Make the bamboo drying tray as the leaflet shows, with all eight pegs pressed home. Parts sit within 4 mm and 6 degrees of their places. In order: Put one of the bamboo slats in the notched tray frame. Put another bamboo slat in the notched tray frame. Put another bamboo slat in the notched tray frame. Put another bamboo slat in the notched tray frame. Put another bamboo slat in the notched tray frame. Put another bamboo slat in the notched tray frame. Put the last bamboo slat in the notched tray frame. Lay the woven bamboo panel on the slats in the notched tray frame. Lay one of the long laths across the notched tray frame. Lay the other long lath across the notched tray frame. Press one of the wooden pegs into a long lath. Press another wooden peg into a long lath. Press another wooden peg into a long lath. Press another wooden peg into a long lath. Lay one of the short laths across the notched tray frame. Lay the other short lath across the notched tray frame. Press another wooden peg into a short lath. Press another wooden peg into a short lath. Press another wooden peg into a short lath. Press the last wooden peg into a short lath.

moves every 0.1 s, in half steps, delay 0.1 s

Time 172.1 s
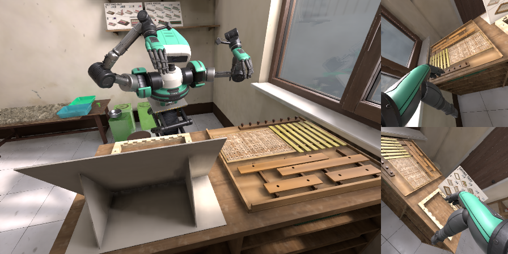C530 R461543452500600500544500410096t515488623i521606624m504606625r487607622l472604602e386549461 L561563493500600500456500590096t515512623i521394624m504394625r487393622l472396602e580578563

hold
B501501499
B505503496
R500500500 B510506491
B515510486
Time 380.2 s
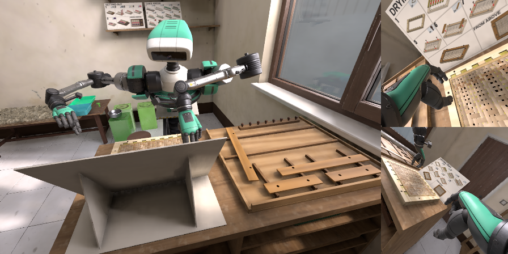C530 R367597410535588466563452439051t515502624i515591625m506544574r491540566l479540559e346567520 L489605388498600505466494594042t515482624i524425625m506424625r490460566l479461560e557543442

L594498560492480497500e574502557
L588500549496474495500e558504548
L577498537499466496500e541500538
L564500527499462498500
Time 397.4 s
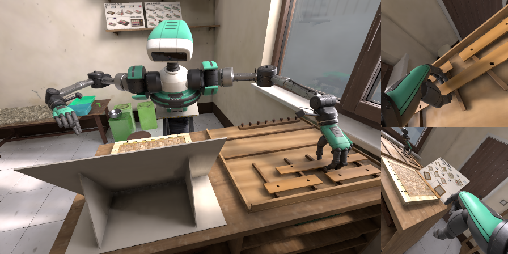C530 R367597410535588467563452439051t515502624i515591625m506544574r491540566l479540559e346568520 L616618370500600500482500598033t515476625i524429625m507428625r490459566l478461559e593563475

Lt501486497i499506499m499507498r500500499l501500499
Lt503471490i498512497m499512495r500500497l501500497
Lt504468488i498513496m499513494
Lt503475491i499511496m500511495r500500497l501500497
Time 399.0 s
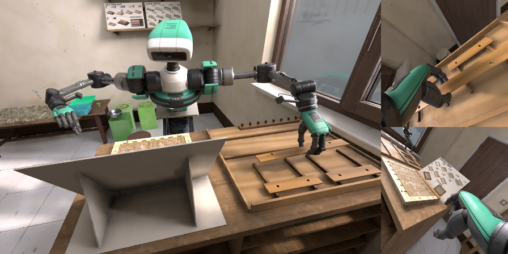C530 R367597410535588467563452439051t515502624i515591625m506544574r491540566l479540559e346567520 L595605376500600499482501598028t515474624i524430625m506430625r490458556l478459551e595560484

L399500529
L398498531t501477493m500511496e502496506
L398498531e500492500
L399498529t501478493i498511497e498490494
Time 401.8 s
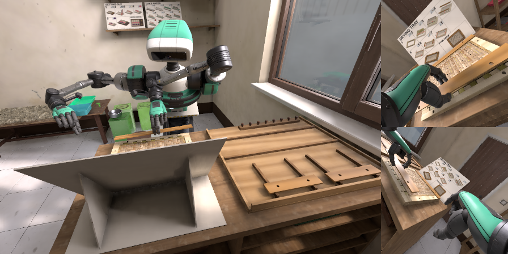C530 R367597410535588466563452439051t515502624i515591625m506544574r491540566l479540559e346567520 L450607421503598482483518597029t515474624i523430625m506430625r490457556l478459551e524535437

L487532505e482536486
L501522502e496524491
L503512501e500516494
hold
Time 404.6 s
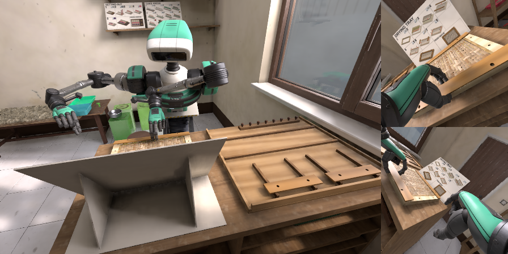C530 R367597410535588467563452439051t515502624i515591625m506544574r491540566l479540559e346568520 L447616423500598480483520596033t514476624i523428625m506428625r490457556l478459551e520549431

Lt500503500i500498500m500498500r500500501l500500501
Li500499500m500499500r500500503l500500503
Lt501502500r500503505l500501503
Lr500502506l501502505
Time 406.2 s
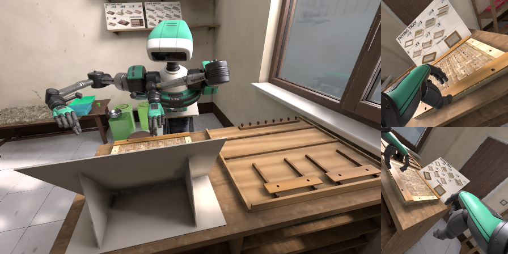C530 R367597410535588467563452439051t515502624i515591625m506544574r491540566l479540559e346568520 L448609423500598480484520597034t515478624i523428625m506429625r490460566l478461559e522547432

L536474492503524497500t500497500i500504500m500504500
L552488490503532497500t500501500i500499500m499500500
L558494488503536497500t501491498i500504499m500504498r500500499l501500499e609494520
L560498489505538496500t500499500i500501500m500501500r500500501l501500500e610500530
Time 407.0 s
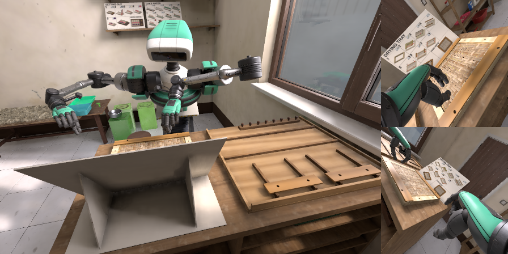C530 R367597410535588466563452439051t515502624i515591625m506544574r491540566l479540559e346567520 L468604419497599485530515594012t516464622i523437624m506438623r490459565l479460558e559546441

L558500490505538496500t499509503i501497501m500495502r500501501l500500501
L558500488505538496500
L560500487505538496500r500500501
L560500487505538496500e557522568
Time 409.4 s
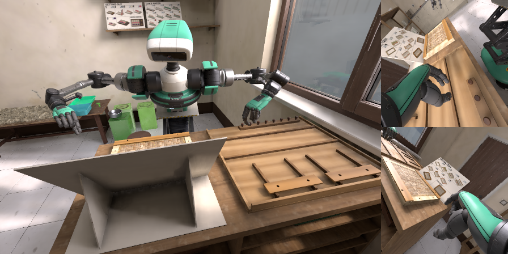C530 R368597410535588467563452439051t515502624i515591625m506544574r491540566l479540559e346568520 L566604430499600499593501537024t515472624i524434625m506433625r490460566l478460559e597572516

L605500543501488497500
L607500542501488497500e491512531
L608500541502488499500e493512520
L608500541502488499500
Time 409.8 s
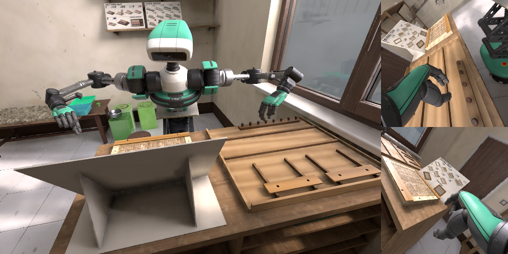C530 R367597410535588466563452439051t515502624i515591625m506544574r491540566l479540559e346568520 L588604439499600499590501544024t515472624i524434625m506433625r490460566l478460559e594575525

L607502542503488497500
L607502542503488497500
L607500542501488497500
L603500539501490497500e507500484
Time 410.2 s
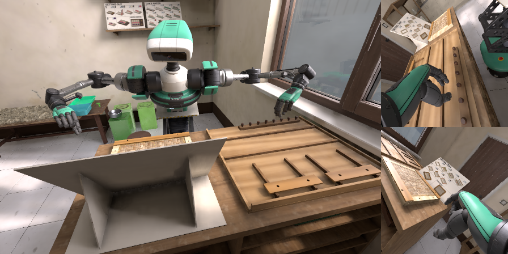C530 R367597410535588466563452439051t515502624i515591625m506544574r491540566l479540559e346568520 L611604448499600499586501551024t515472624i524434625m506433625r490460566l478460559e593575527

L599500539501490497500
L588504534501490497500
L574510531503492497500
L553516520503494497500
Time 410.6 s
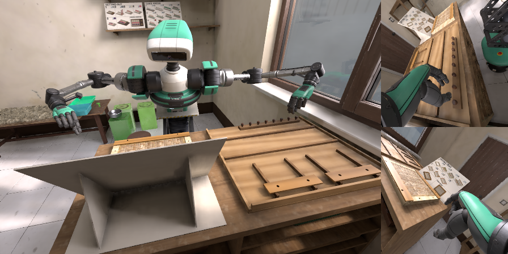C530 R368597410535588466563452439051t515502624i515591625m506544574r491540566l479540559e346568520 L630605456499600498582502557024t515472624i524434625m506433625r490460566l478460559e595574524

L527522509
L510520503
L503510501
hold
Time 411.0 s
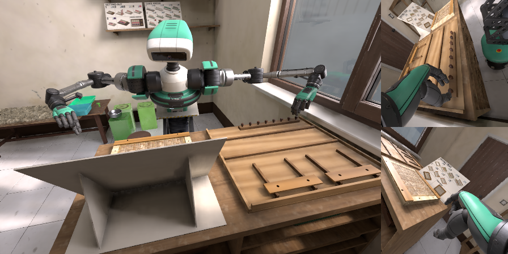C530 R368597410535588467563452439051t515502624i515591625m506544574r491540566l479540559e346568520 L636609458500600499581500558024t515472624i524434625m506433625r490460566l478460559e595573521

hold
hold
hold
L504514500
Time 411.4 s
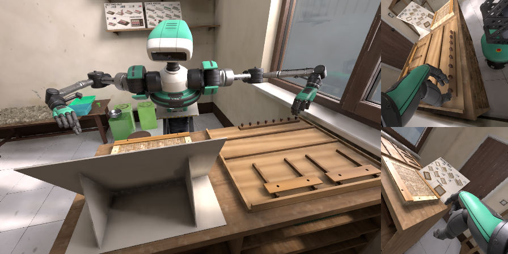C530 R368597410535588467563452439051t515502624i515591625m506544574r491540566l479540559e346568520 L636609458500600500581500558024t515472624i524434625m506433625r490460566l478460559e595573521

L509526501
L506526500501500502500
L502518499
hold
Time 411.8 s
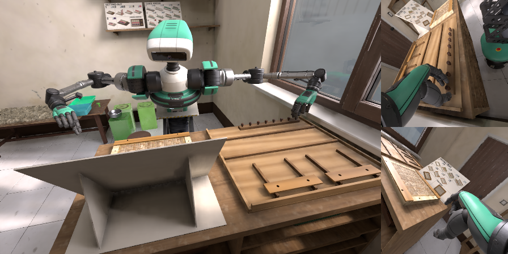C530 R368597410535588467563452439051t515502624i515591625m506544574r491540566l479540559e346568520 L637613458500600500581500559024t515472624i524434625m506433625r490460566l478460559e595573521

L500502500
hold
hold
L500500500
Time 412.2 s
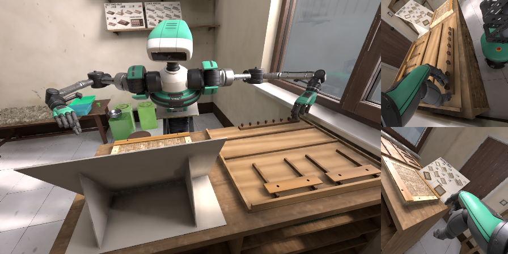C530 R368597410535588467563452439051t515502624i515591625m506544574r491540566l479540559e346568520 L637614458500600500581500559024t515472624i524434625m506433625r490460566l478460559e595573521

hold
hold
hold
Lt500494500i500505500m500505500
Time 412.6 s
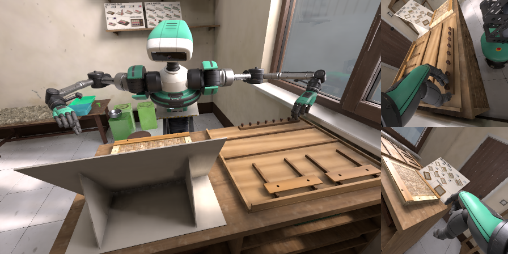C530 R368597410535588467563452439051t515502624i515591625m506544574r491540566l479540559e346568520 L637614458500600500581500559024t515472624i524434625m506433625r490460566l478460559e595573521

hold
Li500506500m500505500
Lt500495500i500506500m500505500
Lt500496500i500506500m500505500
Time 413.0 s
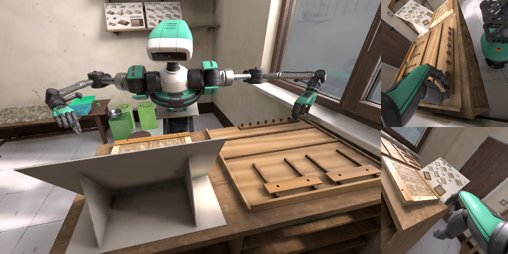C530 R368597410535588467563452439051t515502624i515591625m506544574r491540566l479540559e346568520 L637614458500600500581500559012t515467624i524440626m506439625r490460566l478460559e595573521

Lt500495500i500506500m500505500
Lt500498499i499502499m500501499
Lt501493497i499503498m500502498r500500499
Lt501489496i499504498m500504497r500500497l500500497
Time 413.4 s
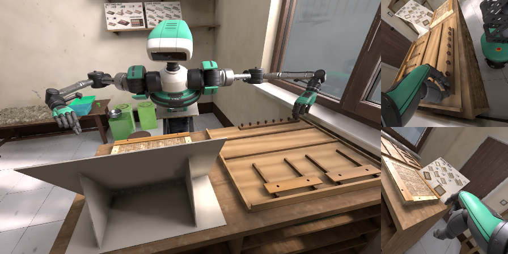C530 R367597410535588467563452439051t515502624i515591625m506544574r491540566l479540559e346568520 L637614458500600500581500559008t515465625i524444626m506442626r490460566l478460559e595573521

Lt501488496i499505498m500505498l501500497
Li499506498m500506498r500500497
Lt501490497r500500497l501499498
L500496500l501499498
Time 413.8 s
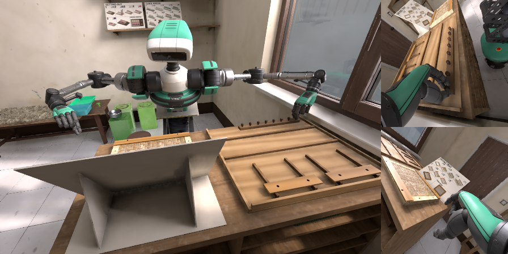C530 R367597410535588467563452439051t515502624i515591625m506544574r491540566l479540559e346568520 L637614458500600500581500559006t515463624i524444625m507442625r490460562l479460556e595573521

L500492500i498505498r500500497l500500498
L500484500r500500497l500500498
L500476500
L500466500r500499498l500499498
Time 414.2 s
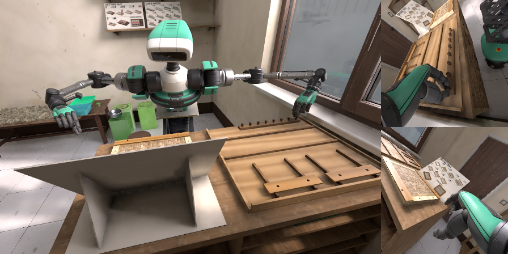C530 R368597410535588467563452439051t515502624i515591625m506544574r491540566l479540559e346568520 L637612458500600500581500559006t515463624i524444625m507442625r490460559l479460553e595573520

L500458500
L482456492
L452462480500504500500r499499499l500499499
L426472471500508500500e494512522
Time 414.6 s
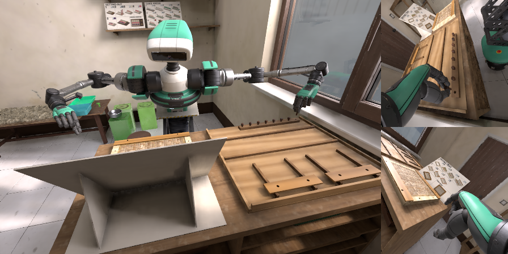C530 R368597410535588467563452439051t515502624i515591625m506544574r491540566l479540559e346568520 L634604457500600500581500558006t515463624i524444625m507442625r490459557l479459552e596572520

L408486463500510500500e494514522
L400496459500510500500r500499499e493512520
L399500460501510502500e495508515
L399502460501512502500
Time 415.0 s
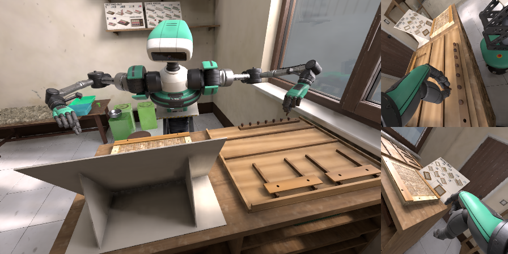C530 R368597410535588467563452439051t515502624i515591625m506544574r491540566l479540559e346568520 L615601449501600500585499552006t515463624i524444625m507442625r490458556l478458551e594574525

L399500460499512503500
L397500461499510503500
L396500459499510503500
L396502459499510503500
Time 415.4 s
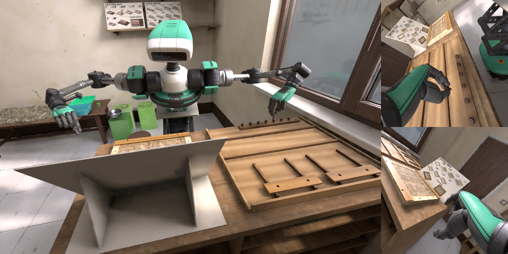C530 R368597410535588467563452439051t515502624i515591625m506544574r491540566l479540559e346568520 L594601441501600500589499546006t515463624i524444625m507442625r490458556l478458551e594574525

L398502458498510501500e511498472
L398502458500510500500
L395498457499512503500
L394500460499512503500
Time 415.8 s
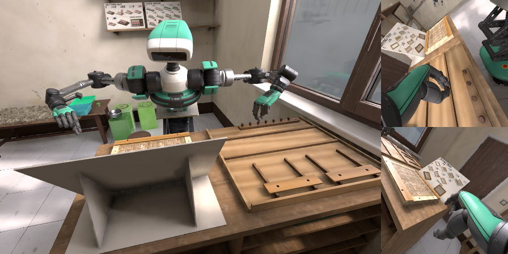C530 R368597410535588467563452439051t515502624i515591625m506544574r491540566l479540559e346568520 L572601432501600500592499538006t515463624i524444625m507442625r490458556l478458551e596573519

L396500459498510501500
L398502458500510500500
L398502458501510502500
L397500456499510503500
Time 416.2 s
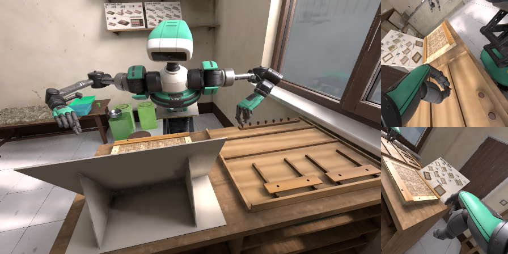C530 R368597410535588466563452439051t515502624i515591625m506544574r491540566l479540559e346568520 L551601424501600500595499531006t515463624i524444625m507442625r490458556l478458551e598569507

L397500456498510501500
L396500459498510501500e491474411
L397500461499512503500
L398500469499510503500t500490497i499504499m499506497r500499500
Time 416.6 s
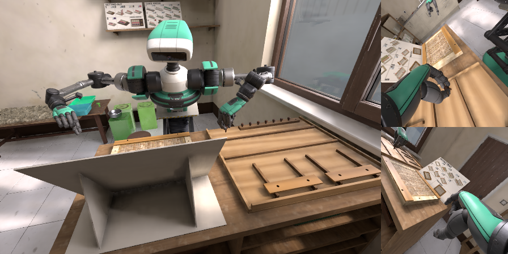C530 R368597410535588467563452439051t515502624i515591625m506544574r491540566l479540559e346568520 L529601415501600500597499523006t515463624i524444625m507442625r490458556l478458551e597565490

L394502488499506503500
L394500509497504503500
L396500532e482484460
L399500544498500505500e482482466
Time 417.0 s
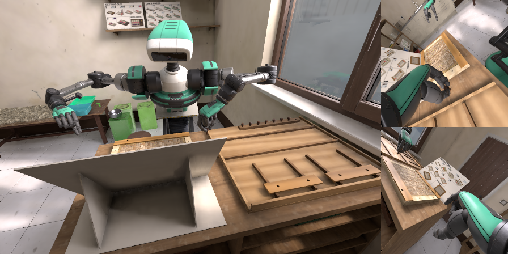C530 R367597410535588467563452439051t515502624i515591625m506544574r491540566l479540559e346568520 L507601414500600500598500519005t515463624i523444625m506442625r490457556l478458551e592561474

L400500546e478480461
L403500544500500504500e474480456
L407498543500500504500
L418506538500500504500
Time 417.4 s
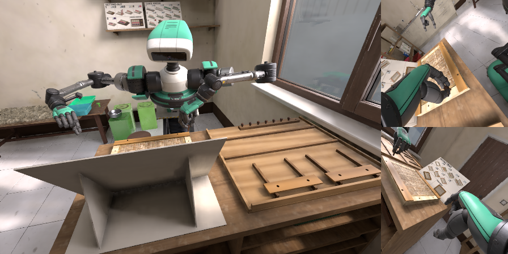C530 R367597410535588467563452439051t515502624i515591625m506544574r491540566l479540559e346568520 L486601423497600499598503519005t515463624i523444625m506442625r490457556l478458551e587556465

L437516531
L462526519
L484528508
L497522503
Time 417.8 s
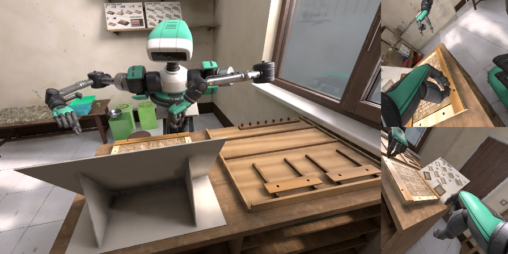C530 R367597410535588467563452439051t515502624i515591625m506544574r491540566l479540559e346568520 L475605429496600499598504519005t515463624i523444625m506442625r490457556l478458551e581554457

hold
hold
hold
hold
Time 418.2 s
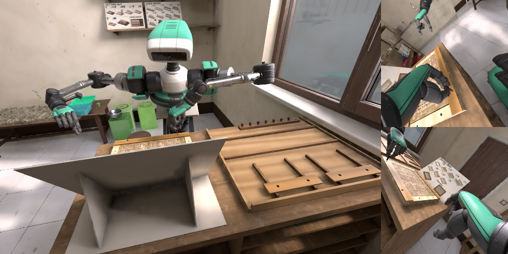C530 R367597410535588467563452439051t515502624i515591625m506544574r491540566l479540559e346568520 L475607429496600499598504519005t515463624i523444625m506442625r490457556l478458551e581555457

hold
L498500501501500497500t499490497
L497502499502500493500
L496502500503500490500e484480487
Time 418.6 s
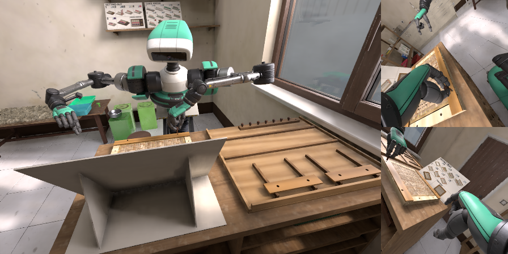C530 R368597410535588466563452439051t515502624i515591625m506544574r491540566l479540559e346568520 L475607429497600500598503519005t515463624i523444625m506442625r490457556l478458551e581555457

L497502499501500491500
L498502501500500496500
L498504501
L500502500
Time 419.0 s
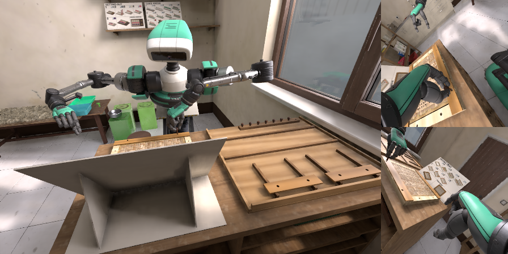C530 R367597410535588467563452439051t515502624i515591625m506544574r491540566l479540559e346568520 L474608429502600501598498519005t515463624i523444625m506442625r490457556l478458551e578552454

hold
hold
hold
hold
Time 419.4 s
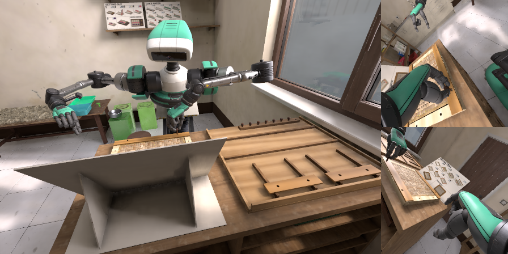C530 R367597410535588467563452439051t515502624i515591625m506544574r491540566l479540559e346568520 L474608429502600501598498519005t515463624i523444625m506442625r490457556l478458551e578552454

L501500502
L501502504
L501504504
L501506502
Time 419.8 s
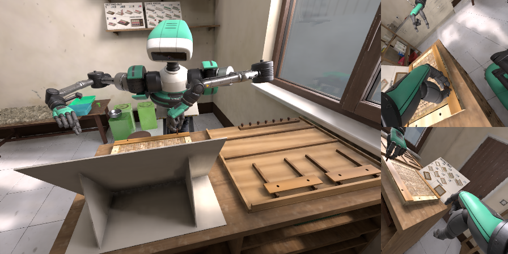C530 R367597410535588467563452439051t515502624i515591625m506544574r491540566l479540559e346568520 L474609429502600500598498519005t515463624i523444625m506442625r490457556l478458551e578553454

L500508500
L498508501
hold
hold
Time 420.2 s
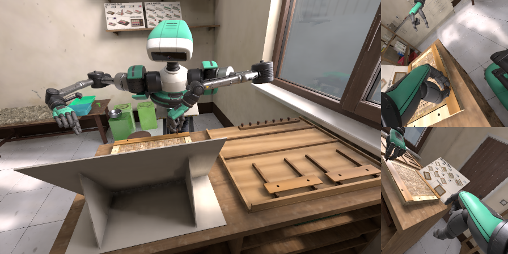C530 R367597410535588467563452439051t515502624i515591625m506544574r491540566l479540559e346568520 L474610429502600501598498519005t515463624i523444625m506442625r490457556l478458551e578553454

hold
hold
L499500503
hold
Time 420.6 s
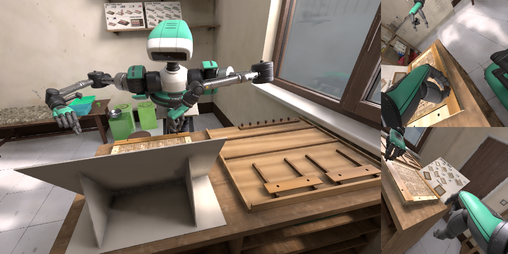C530 R367597410535588467563452439051t515502624i515591625m506544574r491540566l479540559e346568520 L474610429502600501598498519005t515463624i523444625m506442625r490457556l478458551e578553454

L501502502
L500504500
L500506500
L500508500
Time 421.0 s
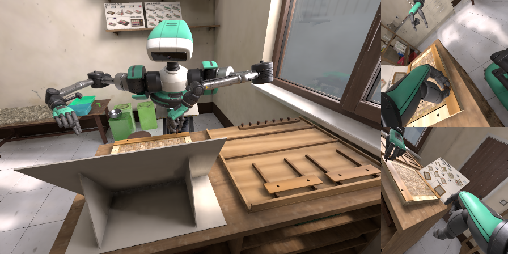C530 R367597410535588466563452439051t515502624i515591625m506544574r491540566l479540559e346568520 L474611430502600500598498519005t515463624i523444625m506442625r490457556l478458551e578553454

L500510500
hold
L500506500
hold
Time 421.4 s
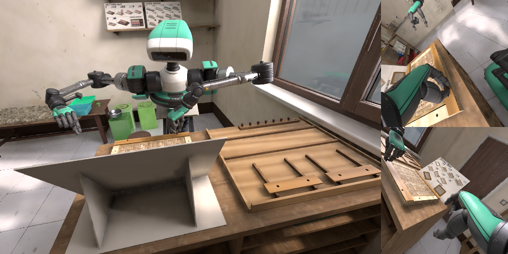C530 R367597410535588467563452439051t515502624i515591625m506544574r491540566l479540559e346568520 L474612429502600501598498519005t515463624i523444625m506442625r490457556l478458551e578554454

hold
Lt499493498i500502499m500505498
Lt500498499i500501499m500502499
Lt500501500i500499500m500499500
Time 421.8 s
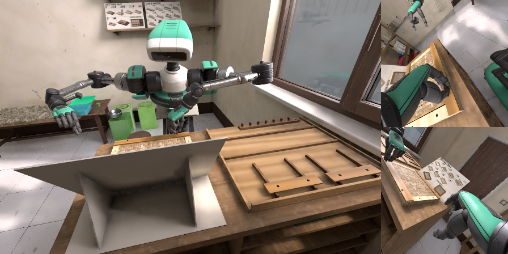C530 R367597410535588467563452439051t515502624i515591625m506544574r491540566l479540559e346568520 L474612430502600501598498519006t515463624i524444625m506442625r490457556l478458551e578554454

Lt500501500i500498500
Lt500501500i500498500m500498500
Lt500502500i500497500m500497500
Lt500506500i500493500m500494500r500501501l500501501
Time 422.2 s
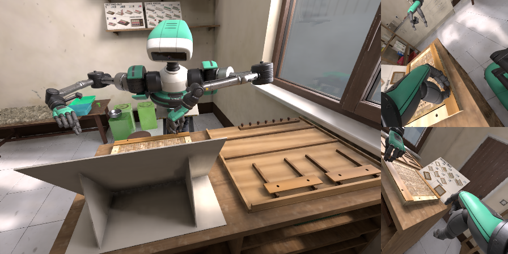C530 R367597410535588467563452439051t515502624i515591625m506544574r491540566l479540559e346568520 L474612430502600501598498519010t514466624i524442625m506440625r490457556l478458551e578554454

Lt500507500i500492500m500493500r500500503l500500503
Lm500496500r500501504l500501504
Ll501503504
L500498500r500503504l501502505
